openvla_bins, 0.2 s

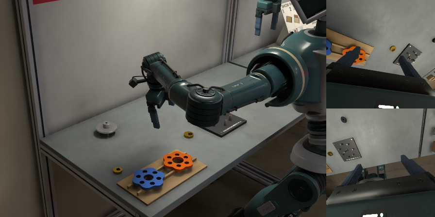R 419 -324 1690, -2 89 46, 70 -32 64, 110. L 3 16 1413, 15 75 65, 42 -64 64, 110. Base. Camera 818, 3 -89 -46

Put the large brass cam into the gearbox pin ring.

128 128 128 128 128 128 255 141 128 149 132 136 125 255 128 128 128
